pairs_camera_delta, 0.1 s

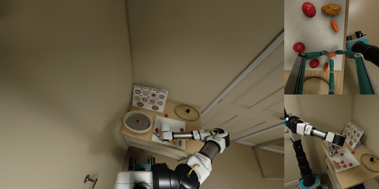R 198 460 1096, 0 61 79, -70 57 -43, 32, tips 0 -23 199, 19 11 200, -20 11 200. Base. Camera 1196, 0 -61 -79

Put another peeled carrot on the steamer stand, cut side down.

position x=+0 y=+2 z=+3 rotation rx=+0.1 ry=+0.1 rz=+0.2 grip=+3 thumb thumb_x=+0 thumb_y=-3 thumb_z=+0 index index_x=+2 index_y=+1 index_z=+0 middle middle_x=-2 middle_y=+1 middle_z=+0 | base forward=+0 left=+0 turn_left=+0.0
